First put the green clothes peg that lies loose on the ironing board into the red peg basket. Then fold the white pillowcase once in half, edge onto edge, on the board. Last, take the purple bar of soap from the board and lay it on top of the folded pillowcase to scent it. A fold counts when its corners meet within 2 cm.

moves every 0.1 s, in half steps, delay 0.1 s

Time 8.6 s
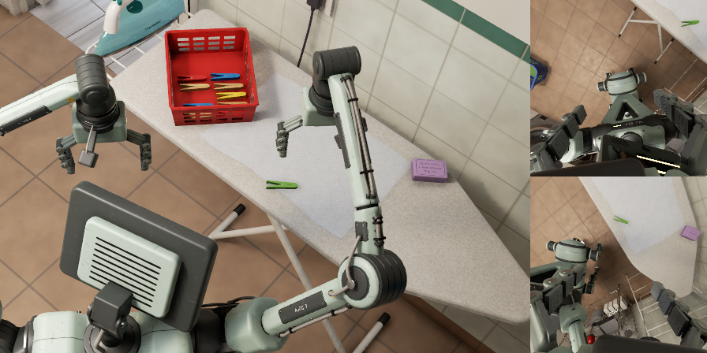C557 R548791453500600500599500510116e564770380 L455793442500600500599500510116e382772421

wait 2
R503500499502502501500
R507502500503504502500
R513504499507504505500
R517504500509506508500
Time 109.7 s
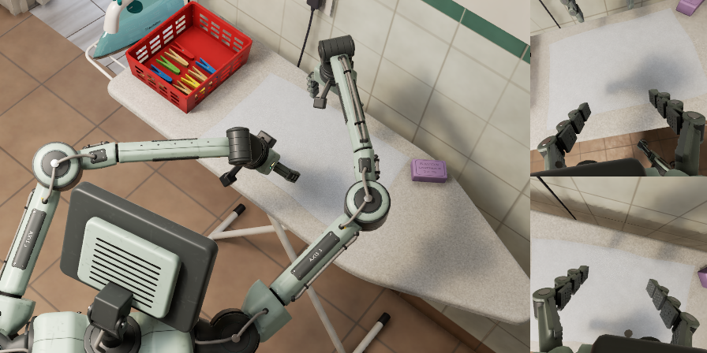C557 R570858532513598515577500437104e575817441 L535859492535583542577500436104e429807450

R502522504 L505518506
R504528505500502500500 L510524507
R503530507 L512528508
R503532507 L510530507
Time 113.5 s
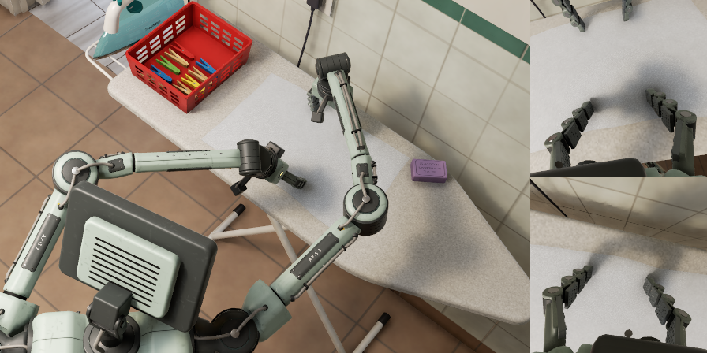C557 R571875536514598516577500436094e576824442 L541874497536582544578500437096e436816451

hold
R502508501497500501490 L501508503499500502490
R502510501497500501490 L502508501499500502490
R502510501500500500490 L502510501499500502490
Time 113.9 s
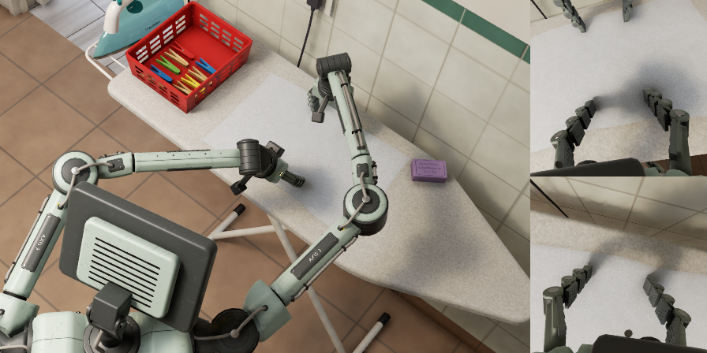C557 R571875536513598516577500436093e576824442 L540874497536582544578500437084e436815451

hold
R502512501498500499493 L501512503499500502490
hold
R504514501 L502512501499500502505
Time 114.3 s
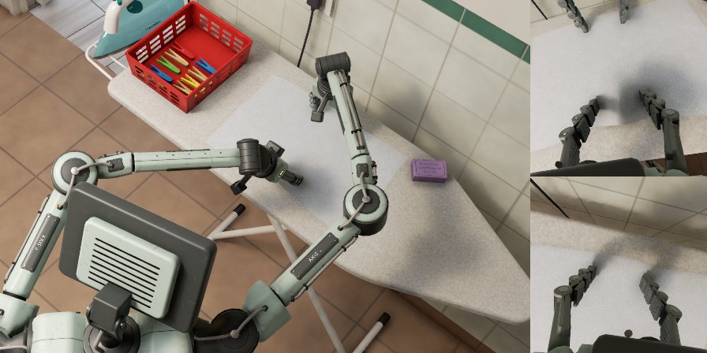C557 R571874536514598517577500436081e576823442 L540873497536582544578500437072e436815451

R506512499
L502512501
L500510500
L499506497500500500497
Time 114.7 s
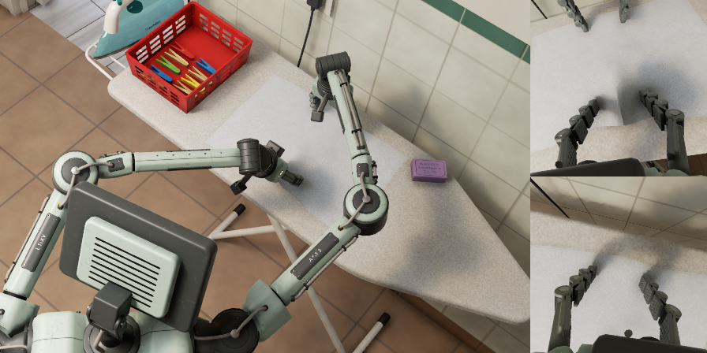C557 R571874536514598516577500436081e576823442 L540873497535583544578500437080e436815451

R504510501
hold
hold
hold
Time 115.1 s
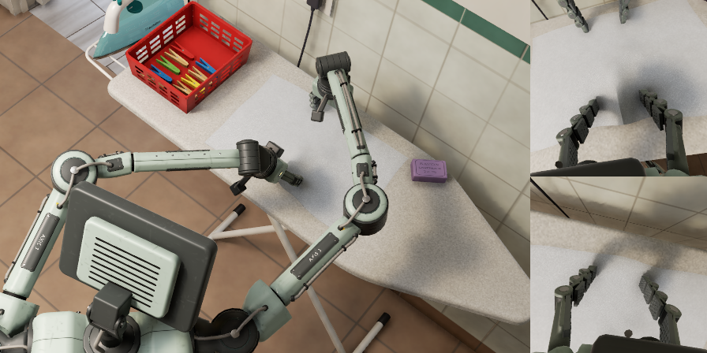C557 R571874536514598516577500436081e576823442 L540873497536582544578500437079e436815451

hold
R506510499500500500490 L501508498497500501490
R504510498500500500490 L502508501497500501490
R503510499498500499490 L503510499497500501490
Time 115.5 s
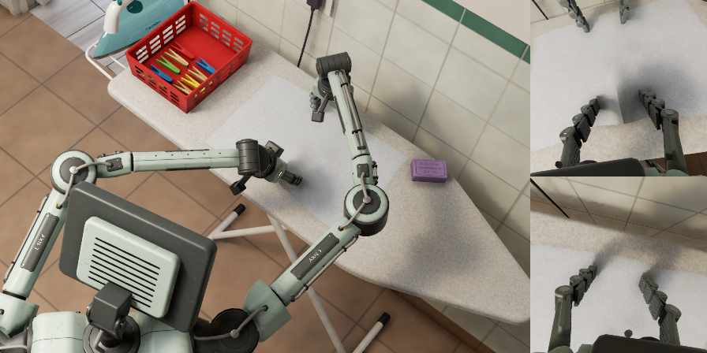C557 R571874535514598517577500436080e576823442 L540873497536582544578500437071e436815451

hold
L504512498499502502496
R504512501497500501490 L504510498
hold
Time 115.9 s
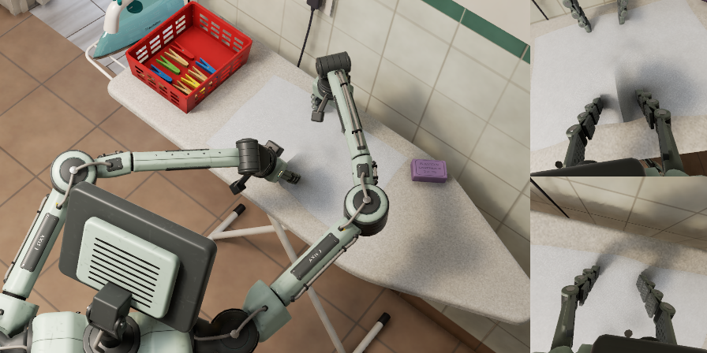C557 R571873535513598516577500436067e576823442 L540873497536582544578500437063e436815451

R502512501
R502512501
hold
R502510501 L501510498
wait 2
R502510501500500500490 L501510498497500501490
R502510501500500500490 L501510498497500501490
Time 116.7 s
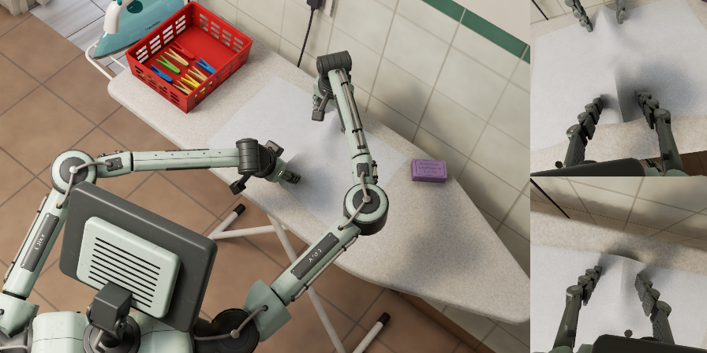C557 R571873535513598516577500436064e576823442 L540873497536582544578500437063e436815451

R502510501498500499490 L501510498499500502490
hold
R502510501500500500490
L502512501497500501490
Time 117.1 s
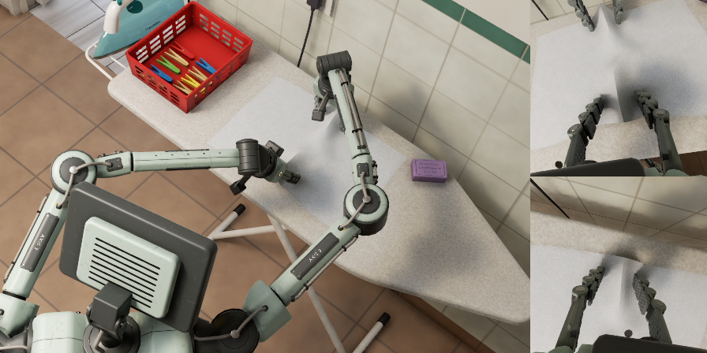C557 R571873535514598516577500436054e576823442 L540872496536582544578500437053e436815451

L502512501
L503512499
R499510502 L502510497499500502497
hold
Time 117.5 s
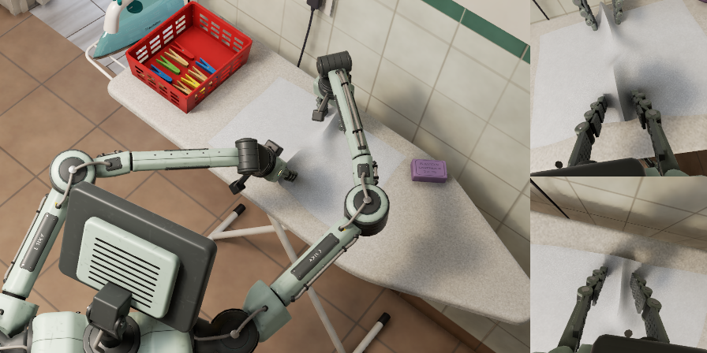C557 R571873535514598516577500436045e576823442 L540872497536582544578500437045e435814451

hold
R499508502
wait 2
R499508502497500501490 L501510498497502501490
R499508502497500501490 L501510498497502501490
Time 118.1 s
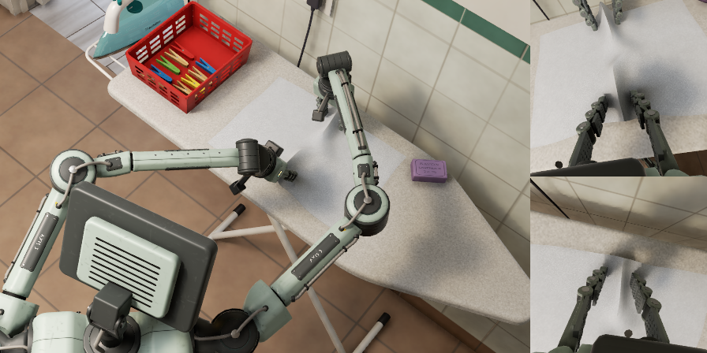C557 R571873535514598516577500436044e576823442 L540872497536582544578500437044e435815451

R499506502500500500490 L501510498499500502490
hold
R502508501500500500490 L501508498
L500508500499500502495
